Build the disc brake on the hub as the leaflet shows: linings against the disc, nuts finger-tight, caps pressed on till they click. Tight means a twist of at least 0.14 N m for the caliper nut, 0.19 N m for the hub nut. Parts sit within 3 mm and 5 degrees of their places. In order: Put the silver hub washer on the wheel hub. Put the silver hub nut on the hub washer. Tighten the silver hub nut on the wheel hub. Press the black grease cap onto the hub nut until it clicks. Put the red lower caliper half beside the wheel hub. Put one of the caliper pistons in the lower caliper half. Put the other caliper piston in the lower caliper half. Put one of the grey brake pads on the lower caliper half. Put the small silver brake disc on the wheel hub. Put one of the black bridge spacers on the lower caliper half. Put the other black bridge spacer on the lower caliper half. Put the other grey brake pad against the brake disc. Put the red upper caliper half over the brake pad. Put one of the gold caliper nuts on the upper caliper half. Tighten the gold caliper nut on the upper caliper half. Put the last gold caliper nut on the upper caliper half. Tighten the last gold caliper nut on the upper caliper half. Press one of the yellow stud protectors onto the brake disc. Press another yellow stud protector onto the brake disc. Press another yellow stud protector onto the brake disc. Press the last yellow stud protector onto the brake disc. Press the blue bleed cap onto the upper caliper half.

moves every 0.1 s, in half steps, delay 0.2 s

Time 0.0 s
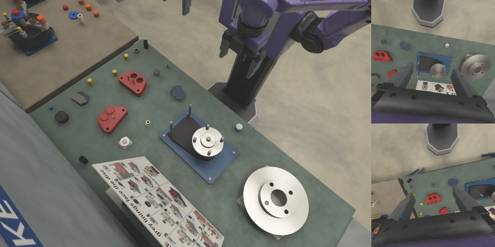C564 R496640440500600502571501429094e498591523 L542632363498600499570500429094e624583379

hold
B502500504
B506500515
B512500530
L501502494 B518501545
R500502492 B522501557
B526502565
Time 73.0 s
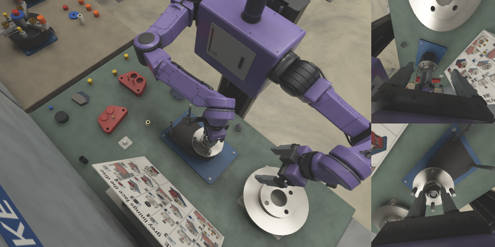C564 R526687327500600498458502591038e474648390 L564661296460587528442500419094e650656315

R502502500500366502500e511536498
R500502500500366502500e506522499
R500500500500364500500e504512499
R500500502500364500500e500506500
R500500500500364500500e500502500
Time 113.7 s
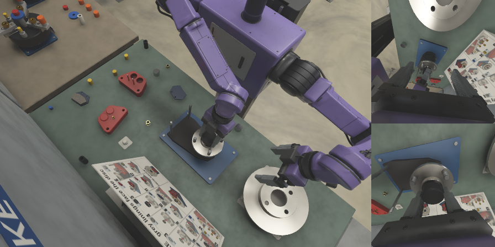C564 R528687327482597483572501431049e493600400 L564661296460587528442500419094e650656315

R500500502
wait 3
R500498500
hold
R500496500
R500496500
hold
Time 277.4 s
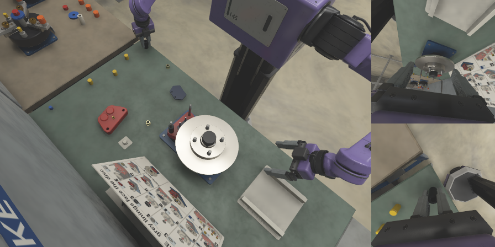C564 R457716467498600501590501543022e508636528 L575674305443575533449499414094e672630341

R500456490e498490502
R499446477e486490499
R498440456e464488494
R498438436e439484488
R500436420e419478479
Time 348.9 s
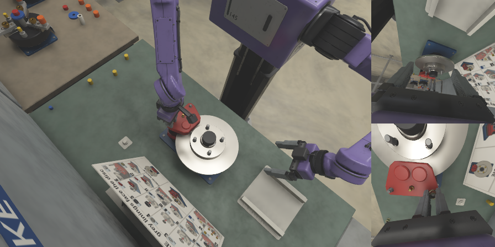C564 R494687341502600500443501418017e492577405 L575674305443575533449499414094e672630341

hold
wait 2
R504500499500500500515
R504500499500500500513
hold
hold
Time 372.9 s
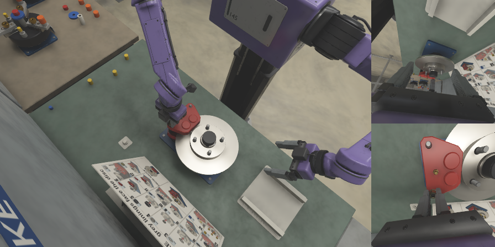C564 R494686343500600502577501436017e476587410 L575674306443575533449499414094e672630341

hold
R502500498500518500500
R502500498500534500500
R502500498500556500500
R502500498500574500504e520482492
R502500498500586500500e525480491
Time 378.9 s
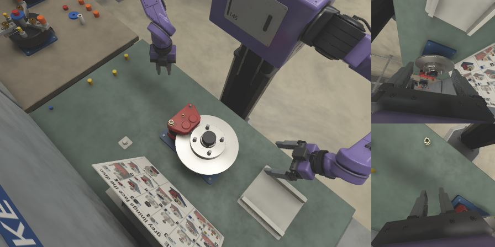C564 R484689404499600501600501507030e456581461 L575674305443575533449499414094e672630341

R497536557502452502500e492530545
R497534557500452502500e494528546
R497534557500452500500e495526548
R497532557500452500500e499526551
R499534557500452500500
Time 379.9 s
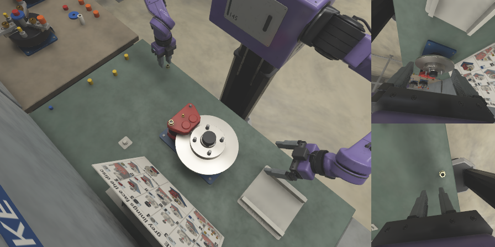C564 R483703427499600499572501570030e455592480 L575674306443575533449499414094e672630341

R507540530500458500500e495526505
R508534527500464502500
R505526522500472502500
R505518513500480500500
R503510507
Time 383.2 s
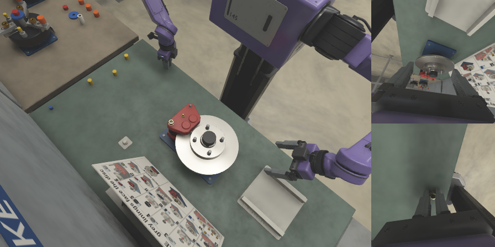C564 R485719436499600499541501591016e453601479 L575674305443575533449499414094e672630341

R500468490500490500500e503476503
R502466484500482500500
R501466476500470500500
R503468470500462500500
R504470464500456500500
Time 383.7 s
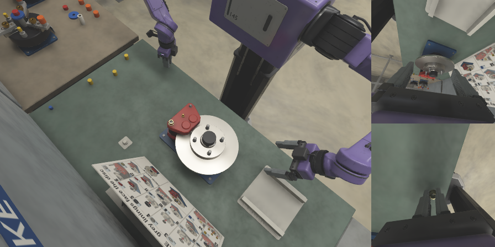C564 R485713433499600499533501595016e453596478 L575674306443575533449499414094e672630341

R505472462500452500500
R505470460500450500500e503464449
R505470460500450500500e506466454
R506470458500450500500
R506470458500450500500
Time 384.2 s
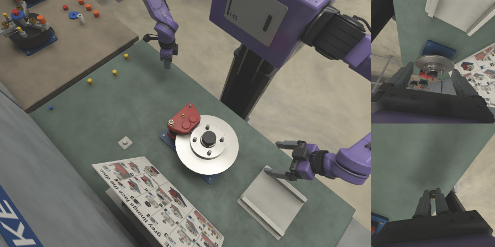C564 R485707425499600499499501600016e454588467 L575674305443575533449499414094e672630341

R507470459500450500500
R507470459500450500500
R507470459498450500500e513474470
R509470459498450500500e510478474
R512472456500450500500e511482470
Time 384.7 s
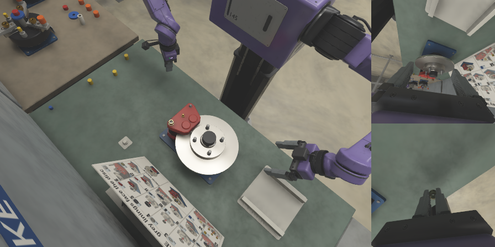C564 R487701416499600498463501593016e456581458 L575674305443575533449499414094e672630341

R515474452500450500500
R518476447500450500500
R519476445500450500500
R521474445500450498500
R522474448500450498500
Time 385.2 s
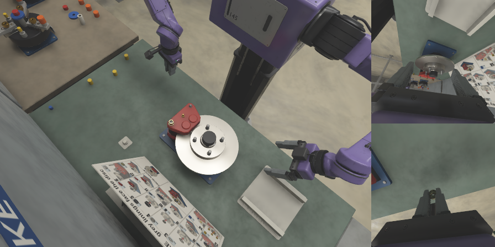C564 R490695405499600498432501574016e459578450 L575674305443575533449499414094e672630341

R523474446498450498500
R525478446498450500500e505504468
R525476446498450500500e505506468
R525476446500450500500e505506470
R523474446500450500500
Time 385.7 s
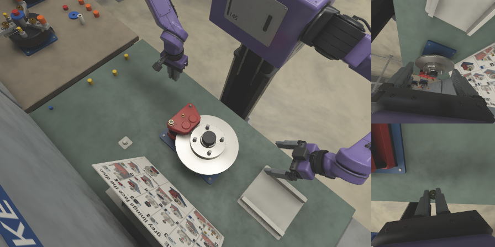C564 R495690394501600498410501544016e461577443 L575674305443575533449499414094e672630341

R521474445500450500500
R521474445500450500500
R521474445498450500500
R521476445498450500500
R520478449498450500500
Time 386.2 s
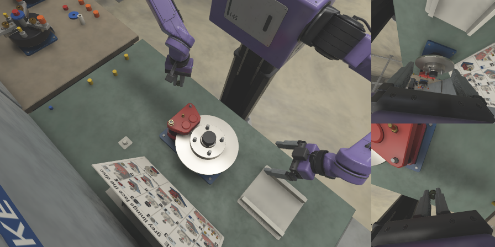C564 R500685382501600499400501509016e462578437 L575674305443575533449499414094e672630341

R521484454500450500500
R520486457500450500500
R519490461500450500500e502522474
R518494465500450500500e499526477
R517496469500450500500
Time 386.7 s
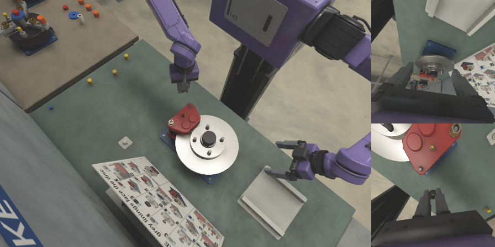C564 R505681372501600499404501473016e464581430 L576674305443575533449499414094e672630341

R515498471500450500500
R516498473500452500500
R516498473498452500500
R515498471498452500500
R515498471498452500500
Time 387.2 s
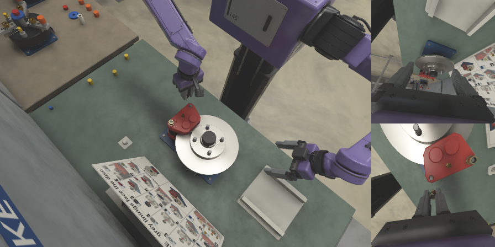C564 R508681366501600500419501441016e464585426 L575674305443575533449499414094e672630341

R515502473500458500500
R514508476500464500500
R512512482500476500500
R509514488500486500500
R504512493
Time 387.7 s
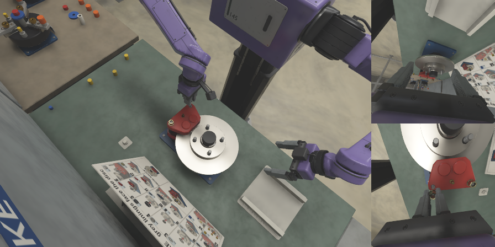C564 R512682361502600500440501420016e466589421 L575674305443575533449499414094e672630341

R503510497
hold
hold
hold
hold
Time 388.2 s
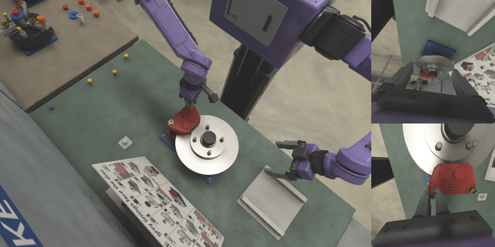C564 R512683360502600500442501419016e466591420 L576674305443575533449499414094e672630341

R500500500
R500502500
R500506500
R500508500
R500508498
R502508500
R502506500
R502506500
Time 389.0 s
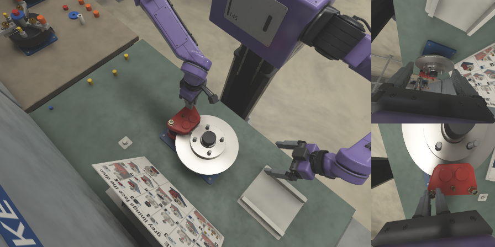C564 R513685359502600500442501419016e466591419 L575674305443575533449499414094e672630341

R502506500
hold
hold
hold
R500502498
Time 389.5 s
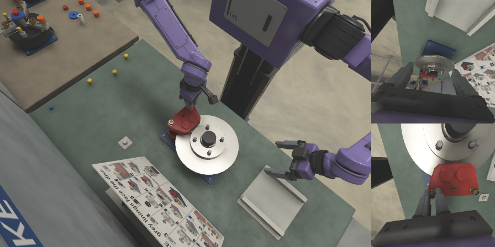C564 R513686360501600500442501419016e466592419 L575674306443575533449499414094e672630341

R500504498500502500500
R500504498500518500500e498504498
R502504498500542500500
R502504498500574500500
R502504498500602500500
R502504498500618500500e525464489
R502504498498624500500e527464490
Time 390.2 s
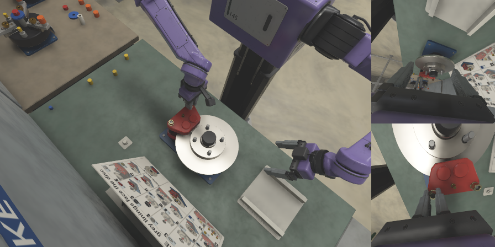C564 R512686360501600500422501437016e468589418 L575674306443575533449499414094e672630341

R502504498498626500500e529462488
R502504498500628500500
R504504499500628500500
R504504499500628500500
R504504499498628500500
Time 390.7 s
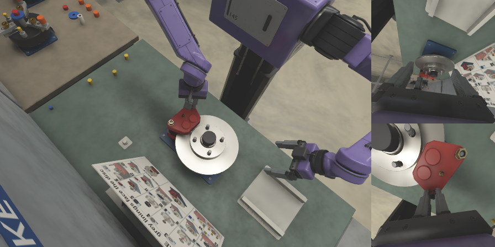C564 R511686359501600499402501521016e475580416 L575674306443575533449499414094e672630341

R504504499498628500500
R506504499500628500500e551464485
R506504499500628500500
R506504499500628500500
R506504499500628500500
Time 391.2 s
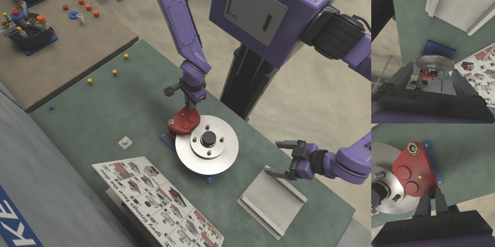C564 R510686360499600498457501590016e485572413 L575674306443575533449499414094e672630341

R506504499498628500500
R506504499498628500500
R507504497498628500500
R507504497500628500500
R507504497500628500500e539492491
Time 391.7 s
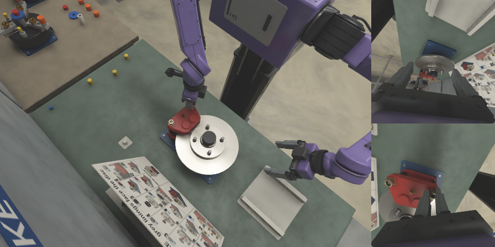C564 R510686362498600499545501589016e498565410 L575674306443575533449499414094e672630341

R505506495498628500500e520498492
R505506495498626500500e507502495
R505506495498626500500e499504496
R505506495498628500500e498504498
R505504495498628498500e498504498
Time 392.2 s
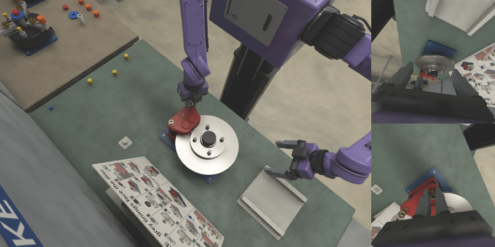C564 R511686362498600501598502519016e503564409 L575674306443575533449499414094e672630341

R505504495498628498500e503502497
R503504495498628500500e503502497
R503504495498628500500e503502497
R503504497498628500500e500502498
R503504497498628500500e503502497
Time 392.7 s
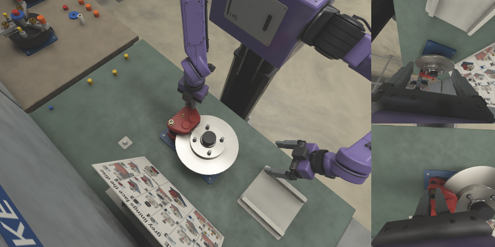C564 R513686362499600502575502434016e503564409 L575674306443575533449499414094e672630341

R503506497498628500500e498502498
R503504497498628500500e500502498
R502504498498624500500e500502498
R502504498498606500500e505502497
R502504498498584500500e500502498
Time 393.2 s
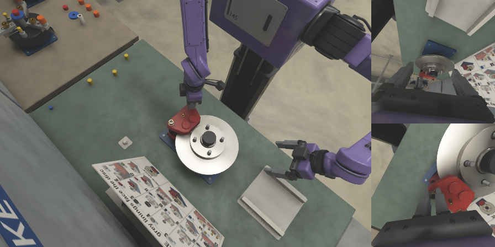C564 R513686361501600502493502400016e503564409 L575674306443575533449499414094e672630341

R502504498498552500500e498504498
R502504498500528500500
hold
hold
hold
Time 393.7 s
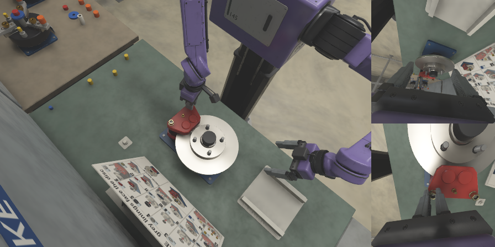C564 R513686360502600501449501414016e503564409 L575674306443575533449499414094e672630341

hold
R502502498500500500515
R503500497500496500513
R502500498500478500500
R500498500500456500500
R500498502500424500500
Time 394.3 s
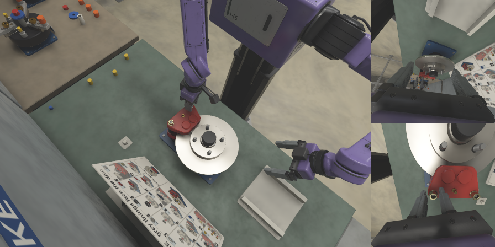C564 R513686360502600501449501414029e503564409 L576674305443575533449499414094e672630341

R500500502500398500500e446516510
R500500500500380500500
R498500500500374500500
R500500500500372500500e435532514
R500500500500372500500e435536514
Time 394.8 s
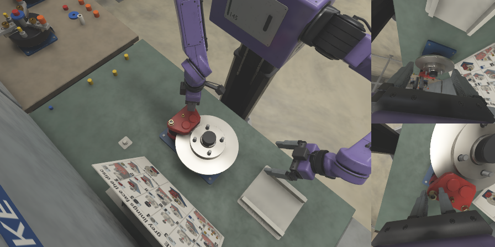C564 R513686360501600502510501401029e493567411 L576674305443575533449499414094e672630341

R500500500500372500500e435540514
R498500500500372500500
R498500500500372500500
R498500500500372500500e449544515
R500500500500372500500e451546515
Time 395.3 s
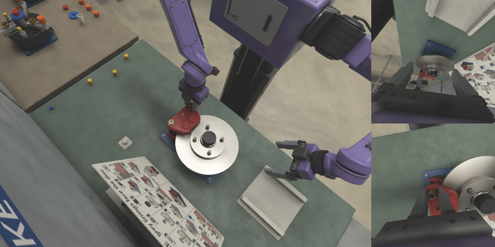C564 R513686361499600502586501449029e480575414 L575674305443575533449499414094e672630341

R500500502500372500500e454548514
R498500502500372500500e460546513
R498500500500372500500e464546512
R500500500500372500500e469544511
R500500500500372500500e471544510
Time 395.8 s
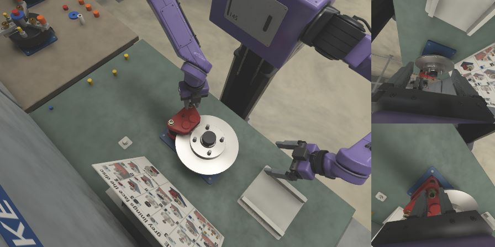C564 R512686362498600501592501539029e471585417 L575674305443575533449499414094e672630341

R500500500500370500500e473544510
R500502500500370500500e477544511
R500502500500370500500e479542512
R500500502500372500500e481540510
R500500502498372500500e481538510
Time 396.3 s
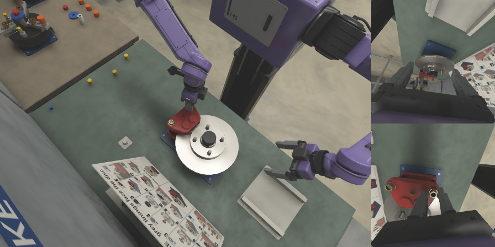C564 R511686361499600499523501597029e465594419 L576674305443575533449499414094e672631341

R500500502500372500500e483538511
R500500500500372500500e486540509
R500500500500370500500e488538508
R500500500498370500500e488538509
R498502500498374500500e490536510
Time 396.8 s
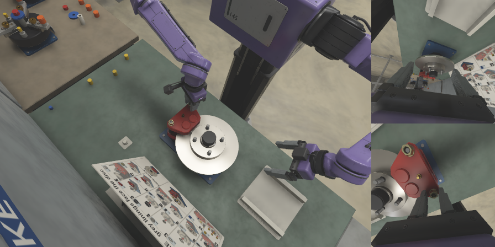C564 R511686360500600499436501577029e462602421 L575674305443575533449499414094e672630341

R500500500498392500500e492530508
R500500500500416500500e495524505
R500500500500448500500
hold
hold
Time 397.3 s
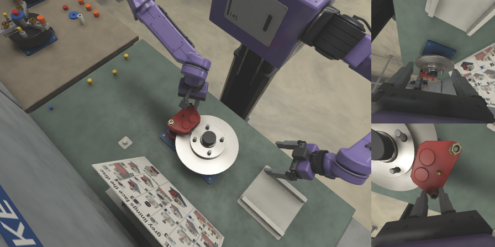C564 R512686359502600499400502509029e461608423 L575674305443575533449499414094e672630341

R500500502500498500494
hold
R500500502500500500494
hold
R502500500500500500494
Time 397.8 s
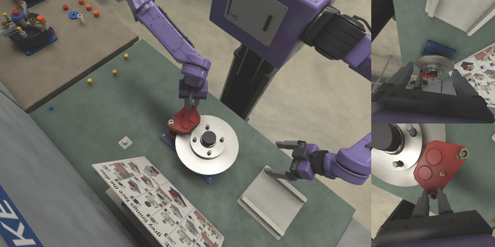C564 R511686359501600499400501502018e460608423 L575674305443575533449499414094e672630341

hold
R502500500500504500494
R502500498500520500500
R502500498500542500500
R502500500500572500500e503482495
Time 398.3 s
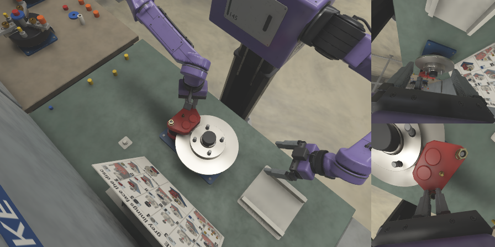C564 R511686359501600499400501505016e461608423 L575674305443575533449499414094e672630341

R504500501500596500500e506476493
R504500501500612500500e508470492
R504500501500618500500e510466490
R504500499500620500500e513466489
R504500499500622500500e513464489
